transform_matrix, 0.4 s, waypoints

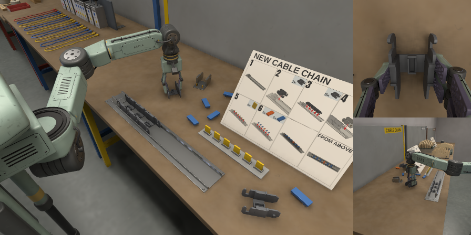R 773 177 39, 0 0 -100, -87 50 0, 57. Base. Camera 222 -504 643, 47 57 -67, 75 -66 -4
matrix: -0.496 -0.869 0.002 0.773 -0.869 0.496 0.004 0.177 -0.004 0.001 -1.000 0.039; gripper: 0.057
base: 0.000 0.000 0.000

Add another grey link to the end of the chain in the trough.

matrix: -0.484 -0.875 0.003 0.765 -0.875 0.484 0.005 0.171 -0.006 -0.001 -1.000 0.088; gripper: 0.048
